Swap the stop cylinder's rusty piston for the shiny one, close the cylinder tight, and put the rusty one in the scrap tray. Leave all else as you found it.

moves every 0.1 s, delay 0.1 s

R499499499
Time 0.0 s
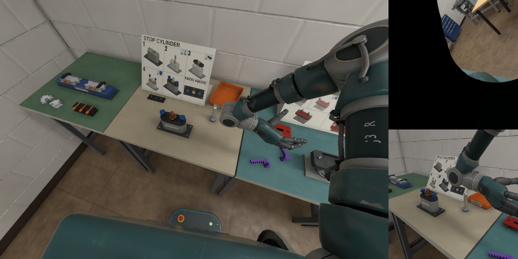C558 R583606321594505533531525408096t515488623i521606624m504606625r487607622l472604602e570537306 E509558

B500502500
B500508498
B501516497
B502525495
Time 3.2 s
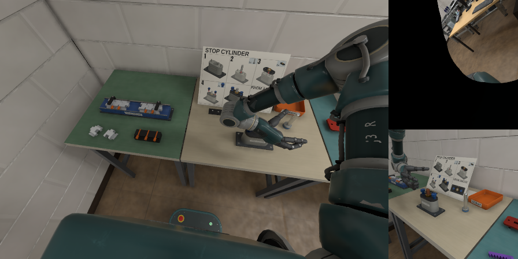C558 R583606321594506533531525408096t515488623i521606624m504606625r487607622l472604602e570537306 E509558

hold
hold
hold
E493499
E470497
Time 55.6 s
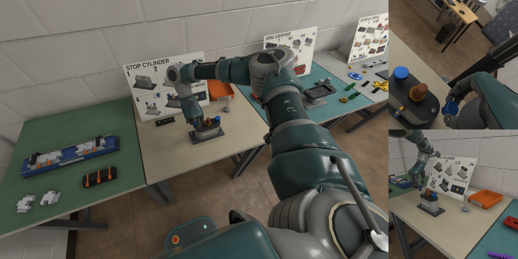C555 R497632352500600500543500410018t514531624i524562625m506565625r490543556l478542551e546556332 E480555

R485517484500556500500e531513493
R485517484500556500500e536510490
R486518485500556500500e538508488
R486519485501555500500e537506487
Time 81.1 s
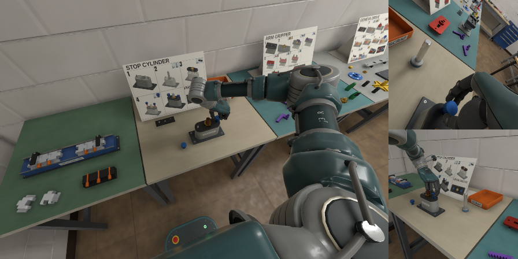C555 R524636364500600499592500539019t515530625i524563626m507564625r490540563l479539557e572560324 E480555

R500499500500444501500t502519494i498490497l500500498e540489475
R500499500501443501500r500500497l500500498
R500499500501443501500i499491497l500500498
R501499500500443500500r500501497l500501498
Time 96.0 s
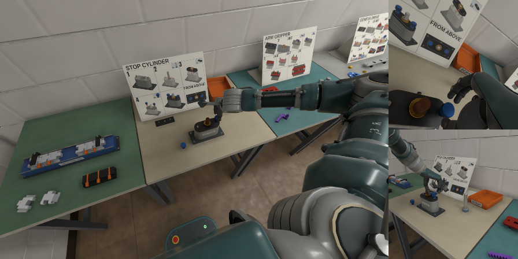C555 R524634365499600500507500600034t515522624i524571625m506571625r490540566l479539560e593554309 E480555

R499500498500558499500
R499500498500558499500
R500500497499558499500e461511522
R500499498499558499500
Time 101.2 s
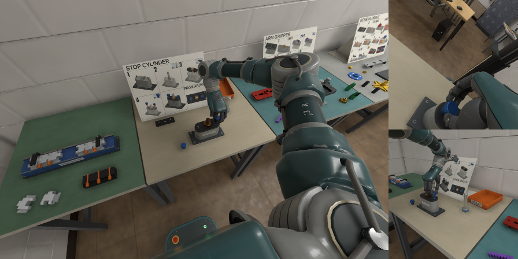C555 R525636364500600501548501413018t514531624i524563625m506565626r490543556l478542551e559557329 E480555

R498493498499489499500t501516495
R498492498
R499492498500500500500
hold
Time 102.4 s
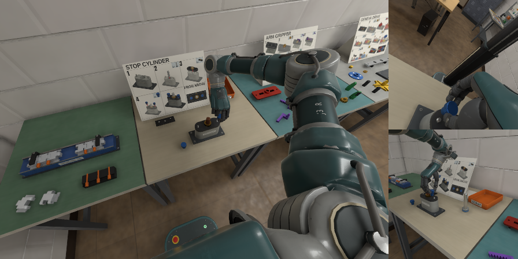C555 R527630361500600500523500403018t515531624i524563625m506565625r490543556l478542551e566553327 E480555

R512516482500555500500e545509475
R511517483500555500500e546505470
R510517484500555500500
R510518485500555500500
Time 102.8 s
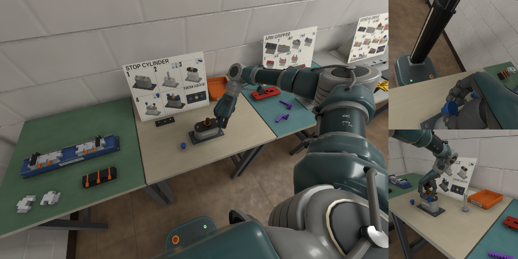C555 R532637354501600500442500419018t515531624i524563625m506564625r490543556l478542551e583557317 E480555

R510519486501555500500
R510520486501555500500
R508521487501555500500
R507521488501552500500
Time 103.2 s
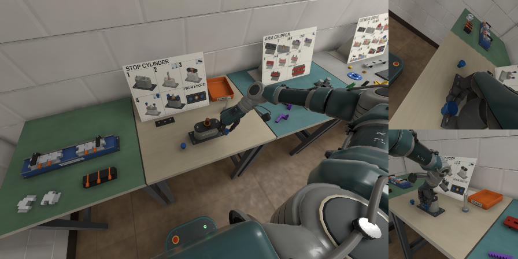C555 R536645349501600499402501482018t515531624i524563625m506564625r490543556l478542551e599558302 E480555

R505516491501542500500
R503511493501530500500
R501509495501523500500
R501509495501521500500
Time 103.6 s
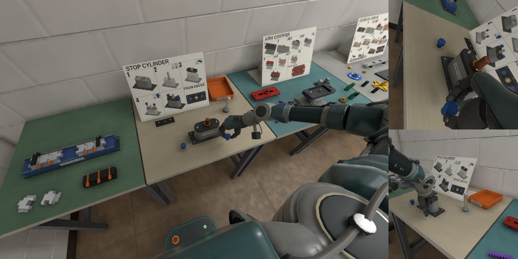C555 R538651347501600499405501532018t515531624i524563625m506564625r490543556l478542551e607558292 E480555

R501509496501522500500
R501509496501521500500
R499509497500519500500
R499510498500514500500
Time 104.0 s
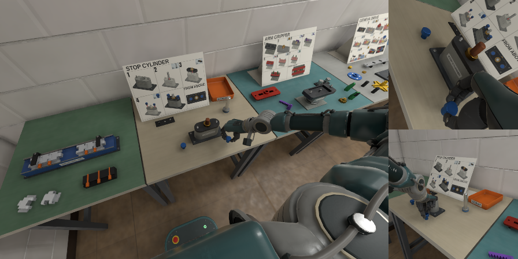C555 R539655346500600500418500558018t515531624i524563625m506564625r490543556l478542551e608558290 E480555

R498511498
R499510498
R499505499501501500500
hold
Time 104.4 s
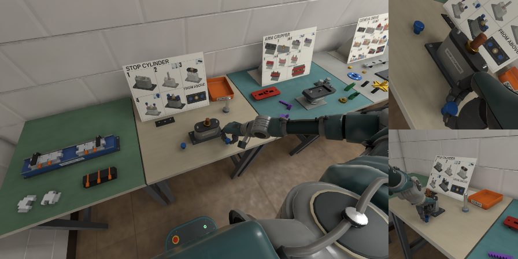C555 R538659346500600500426500567018t515530624i524562625m506564625r490543556l478542551e607559291 E480555

hold
hold
Rt501513497i499496499m500493497
Rt500504499i500499500m500497499
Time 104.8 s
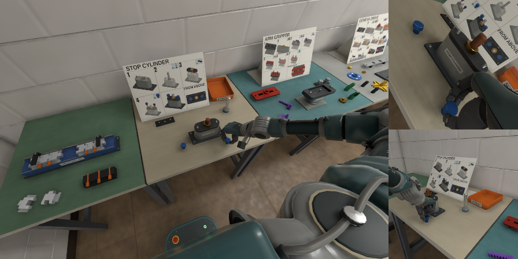C555 R538660346500600500427499568018t515530624i524562625m506564625r490543556l478542551e607560292 E480555

R500501499t500499500i500501500m500501500
Rt500499500i500501500
Rt500499500i500502500m500502500
Rt500498500i500503500m500503500
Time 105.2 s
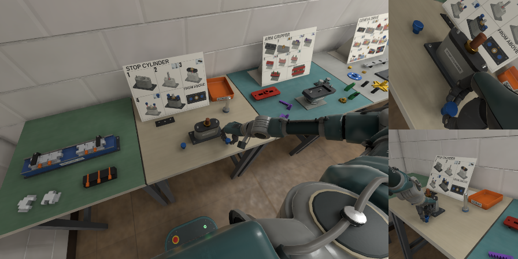C555 R539660346500600500427500568022t515528624i524564625m506565625r490543556l478542551e607560291 E480555

Rt500495500i500506500m500506500r500499501l500499501
Rt500489500i500511500m500510500r500499502l501497503
Rt500491500r500498506l500499504
Rr500499504l500499503
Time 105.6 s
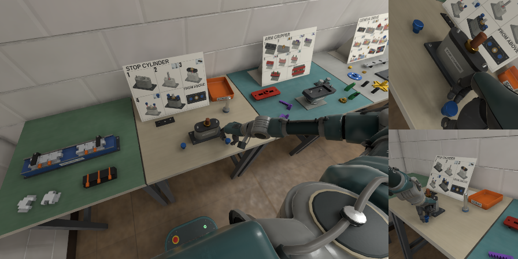C555 R539660346500600500427500568037t515521625i524572625m506573625r490542557l478540552e607560291 E480555

Rl500500506
Rr500498503l501499504
R499498498r500498503l501500504
R499490498500501500500r500499503
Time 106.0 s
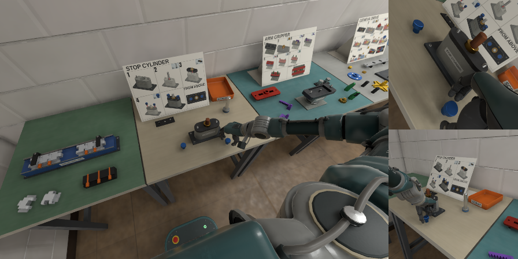C555 R539660346500600500427500568044t515517624i524576625m506576625r490540562l479539558e607560291 E480555

R498482498500503500500r500500502l500500501
R497477499500511500500
R495476500500520500500r500501501
R494476501500526500500r500501501
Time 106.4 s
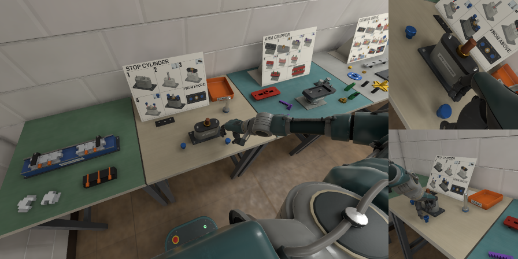C555 R538653346500600500434500575044t515517624i524576625m506576625r490539565l478539559e609558288 E480555

R489472505500533499500
R482467509500543499500
R473464514501551500500
R466467517501555500500
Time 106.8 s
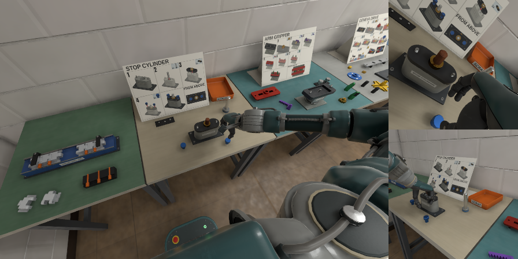C555 R533641349500600499479501598044t515517624i524576625m506576625r490540566l478539559e608558290 E480555

R461472519500555499500e446515564
R459478520500555499500e433513565
R462482518500550499500e432510554
R469487513500539499500
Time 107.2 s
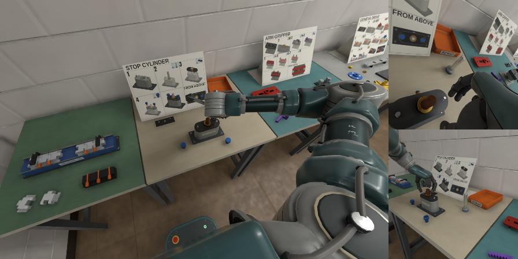C555 R519630357499600501552500585044t515517624i524576625m506576625r490540566l478539559e589563312 E480555

R480492507499525499500
R491497502499512499500
hold
R499500499
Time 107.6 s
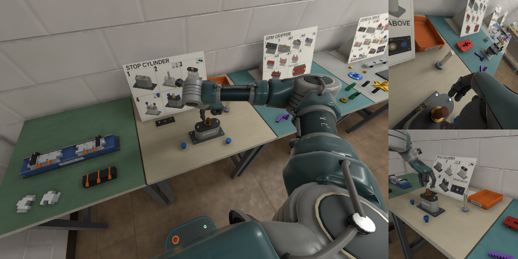C555 R513627360500600500576500565044t515517624i524576625m506576625r490540566l478539559e573566322 E480555

hold
hold
hold
hold
R499499499
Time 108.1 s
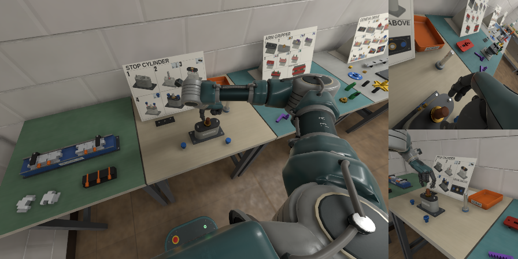C555 R512627360500600500576500565044t515517624i524576625m506576625r490540566l478539559e572566323 E480555

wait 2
R499500499
hold
R499501499
R499508497
R499517496
R500525496
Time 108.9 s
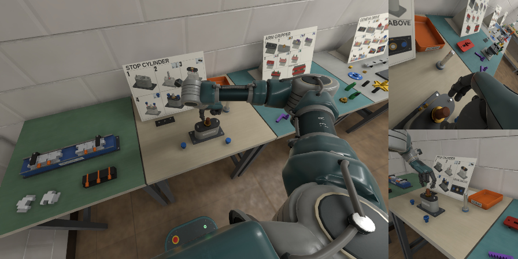C555 R512628360500600500576500565044t515517624i524576625m506576625r490540566l478539559e572567323 E480555

R500528497
R499526498
R499520499
R499511499
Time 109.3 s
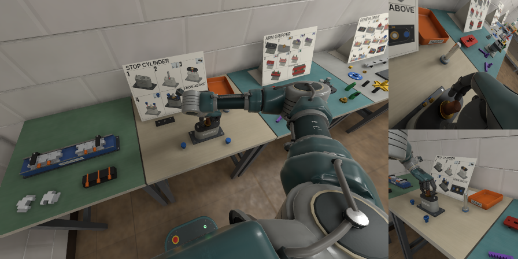C555 R512639359500600499576500565044t515517624i524576625m506576625r490540566l478539559e570572322 E480555

Re500499500
Rt501501500
hold
hold
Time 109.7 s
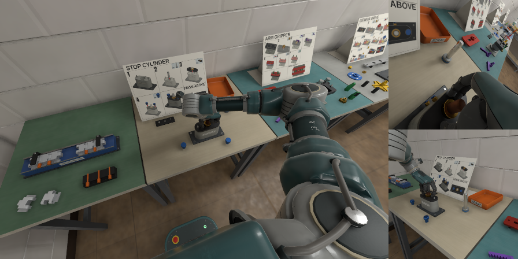C555 R512641360500600500576500565044t515517624i524576625m506576625r490540566l478539559e570572323 E480555

R500502498t501505500i500496500m500495500
R500500498
hold
R500500498t500505500i500496500m500495500
Ri500496500
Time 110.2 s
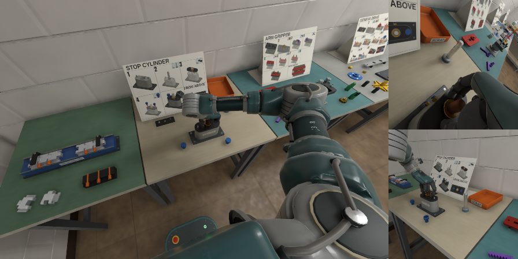C555 R512641360500600500576500565038t515519624i524573625m506571625r490540566l478539559e570572323 E480555

Rt500505500i500496500m500496500
Rt500505500i500496500m500501500
R500500498t500505500i500496500
Rt500505500i500501500
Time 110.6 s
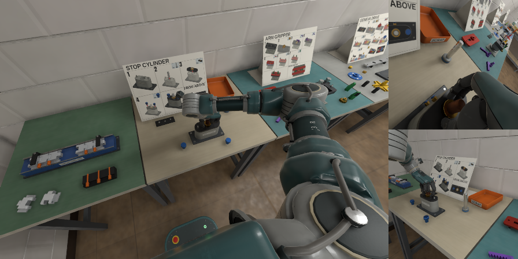C555 R512641360500600500576500565032t515522625i524568625m506569626r490540566l478539559e570572322 E480555

Rt500506500
Rt500506500
Rt500505499i499497500m500498500
R500500499t501513496i499492498m500493498r500500498l500500498
Rt502522493i498487497m500489496r500500497l501500497
R500498499t502524492i498487497m500489496
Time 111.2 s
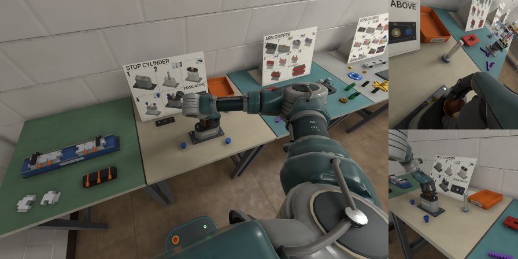C555 R512641360500600499576500565027t515527624i524568625m506569625r490540565l478539558e570572322 E480555

R500497499t502524492m500489496r500500497l501501497
R500493499r500500497
R500488498l500500498
R500485498r500500497l500500498
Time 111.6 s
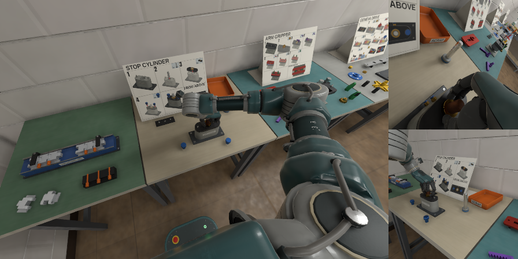C555 R512640359500600499576500565026t515528624i524568626m506569625r490540561l479540555e570572322 E480555

R499483499
R499479499i498487496r500501497l500501498
R499474499
R500474499e503488501
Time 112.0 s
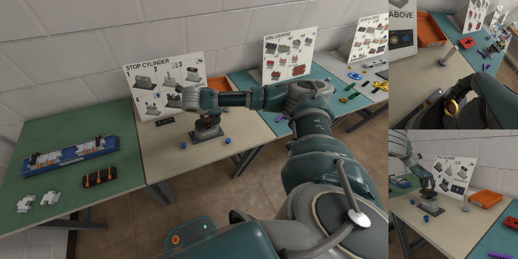C555 R512633359500600500576500565026t515528624i524568625m506569625r491540558l479540553e571569322 E480555

R499478499r499501499l500501499e503489501
R499487498e501493501
hold
Rr500501499
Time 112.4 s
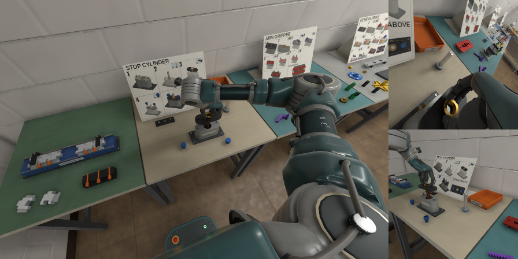C555 R512625359500600500576500565025t515528624i524567625m506569625r490541557l478542552e572565323 E480555

hold
hold
R499492505500502500500
R498488514500504500500
R496495530501507500500
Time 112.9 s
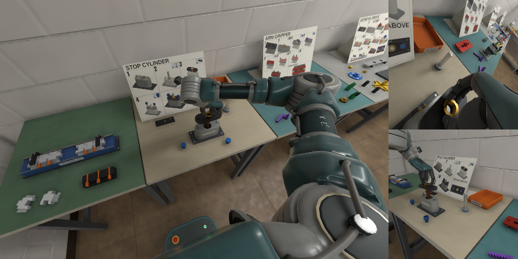C555 R512625360500600499576500565025t515528624i524567625m506569625r490542556l478542551e572565323 E480555

R495510541501509500500
R495524545500510500500
R496532542500510500500e468513509
R497540535501511500500e467515507
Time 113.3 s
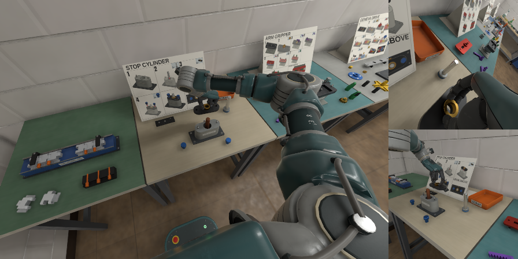C555 R510629377500600499584501554025t514528624i524567625m506569625r490542556l478542551e564567326 E480555

R497544529501511500500
R497549520501510500500
R498548514501510500500
R499540507501508500500
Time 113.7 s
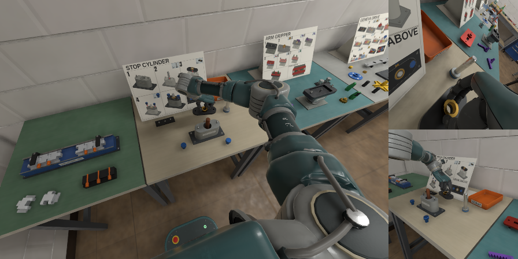C555 R509648389500600499591501541025t514528624i524567625m506569625r490542556l478542551e550575328 E480555

R500529502501505500500
R500519499
R500514498501501499500
hold
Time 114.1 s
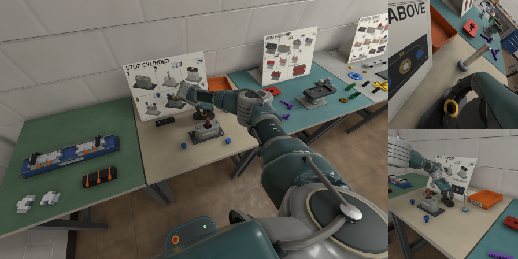C555 R509659390500600499594501535025t514528624i524567625m506569625r490542556l478542551e542582326 E480555

R499502498
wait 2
Rt502512497i499494498m500494498
Rt501500500i500499500m500499500
Rt500499500i500501500m500501500
Rt500498500i500501500m500502500
Rt500498500i500502500m500502500
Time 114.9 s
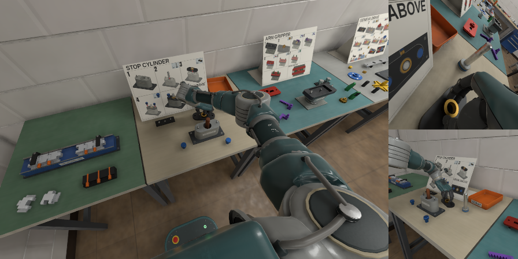C555 R509660391500600500594500534028t514526624i524569625m506570625r490542556l478542551e541583327 E480555

Rt500497500i500503500m500502500
Rt501490500i500508500m500507500r500500503l500499501
Rt501488500i500510500r500499504l501497503
Rt502488500i500509500m500504500r500497505l501498505
Rt501491500i500507500r500499506
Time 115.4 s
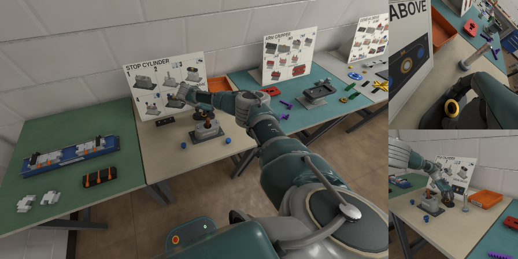C555 R509660391500600500594500535037t514522624i524573625m506575625r490542557l478541552e541583327 E480555

R500497498m501501500l500500502
R500489498500499500500t500500501i500501500m501499500r500500504l500500504
R501480497503497501500t500509500i500496500m500497500r500500502l500500503e516488503
R502475495506492503500t501519498i499491499m500493498r500500499l500501500
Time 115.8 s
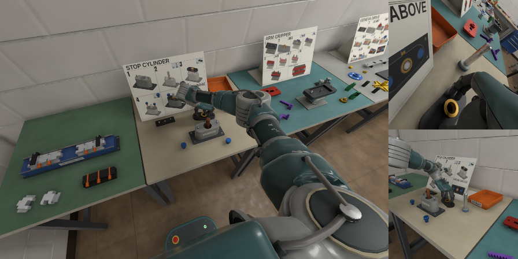C555 R509659391500600500594500535053t515512624i524581625m507578625r490540564l479539557e542582326 E480555

R503473492509488505500t500503500i500497500m499500500r500500501l500500501
R505472488511486506500m500502501
R506472485511486506500
R507473483511485506500
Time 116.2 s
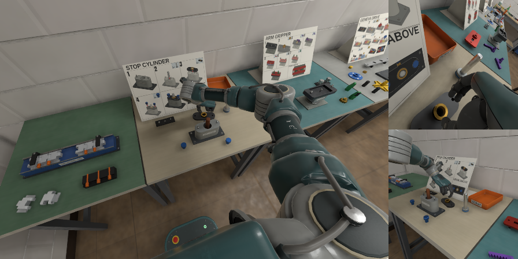C555 R510650389495599509589500546037t516523624i523575625m506574624r490540565l478539559e557576326 E480555

R508475482510485507500
R509476480510485508500e545485481
R509478479510485509500
R509478479509485509500
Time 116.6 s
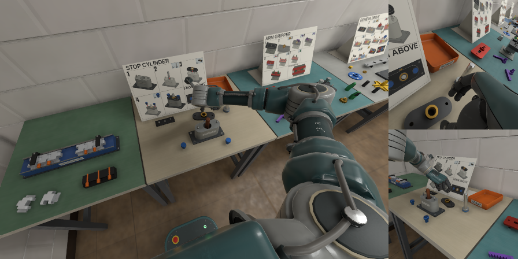C555 R513638382481595523576500565044t515518624i524577625m506576626r490540566l478539560e575571320 E480555

R510480478508485510500
R511481477508485510500
R512483476508485510500
R512484476507485511500
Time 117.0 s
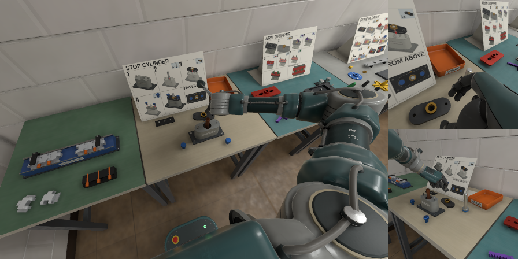C555 R516630374463589528560500580044t515518624i524577625m506576626r490540566l478539560e592566309 E480555

R512487475507485511500
R513491473506485512500
R512498474505485512500
R511507477505486512500
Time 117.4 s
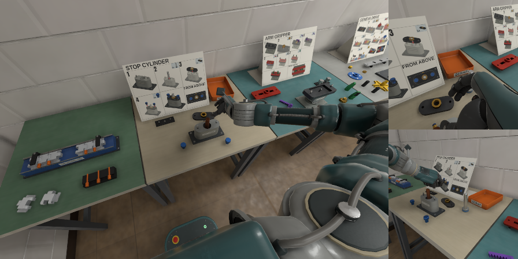C555 R520625365447580527545499589044t515518624i524577625m506576626r490540566l478539560e606560293 E480555

R508514483504487510500
R505516491502490508500
R502512496501494505500
hold
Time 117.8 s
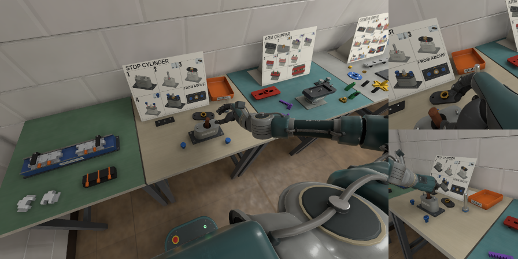C555 R524628357430569519526500597044t515518624i524577625m506576626r490540566l478539560e611557285 E480555

hold
hold
R499499499
R498500499
R491506500
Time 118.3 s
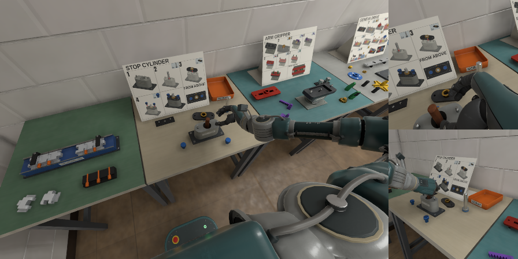C555 R524630357428567518524500597044t515518624i524577625m506576626r490540566l478539560e611557284 E480555

R484512501
R479517502
R479519503
R481516503
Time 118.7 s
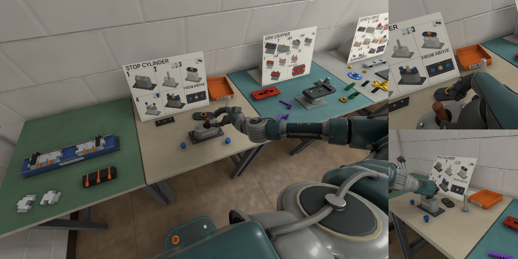C555 R519634358428567518524500597044t515518624i524577625m506576626r490540566l478539560e608561289 E480555

R486511502e491508513
R492505500
hold
hold
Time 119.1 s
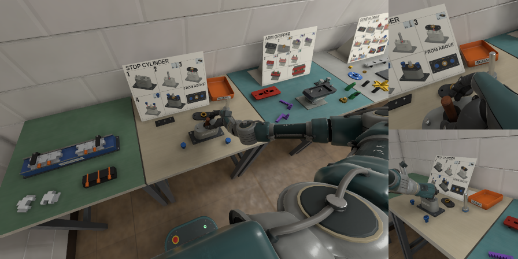C555 R513639359428567518524500597044t515518624i524577625m506576626r490540566l478539560e605565294 E480555

hold
hold
Rt500505500i500496500m500494499
hold
Rt500505500i500496500m500495500
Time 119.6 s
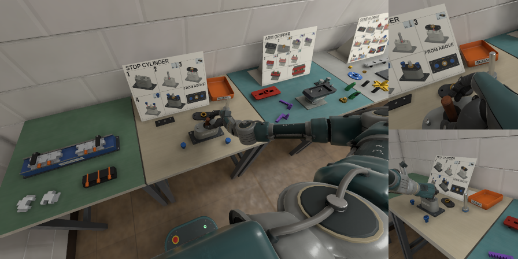C555 R513639359428567518524500597040t515520624i524575625m506574625r490540566l478539560e604565295 E480555

Rt500504500i500496500m500496500
Rt500504500i500496500m500496500
Rt500504500i500496500m500495500
Rt500504500i500496500m500495500
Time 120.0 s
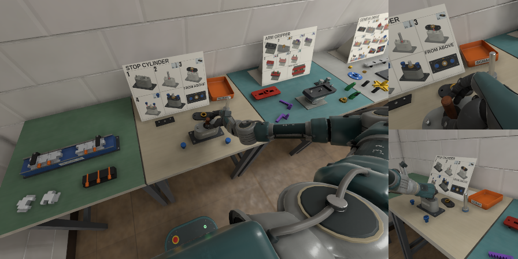C555 R513639359428567518524500597030t515524624i524570625m506569625r490540566l478539560e604565295 E480555

Rt500504500i500496500m500496500
Rt499504500i500496500m500495500
Rt499504500i500496500m500495500
Rt500504500i500496500m500495500
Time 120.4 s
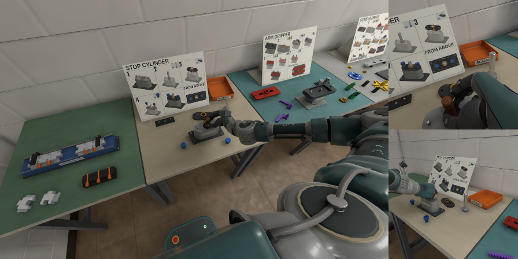C555 R513639359428567518524500597021t515529624i524566625m506563625r490540566l478539560e604565295 E480555

Rt500505500i500496500m500501500
Rt500500499i500496500
Rt500504499i500499500m500497499
Rt501509497i499496498m500493498r500500498l501500498
Rt501511497r500500497
Ri499496498l501500497
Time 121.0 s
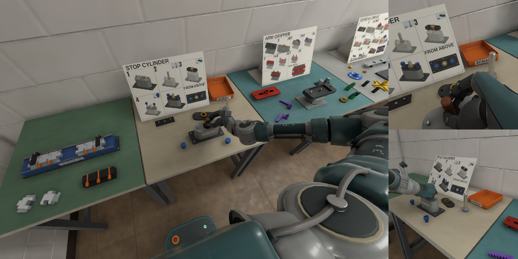C555 R513639359428567518524500597015t515532624i524562625m506561625r490540566l479539559e604565295 E480555

Rr500500497l501500497
Ri499495499m499494498r500500497
Rt501510497r500500497l501500498
R499498499r500500497l500500498
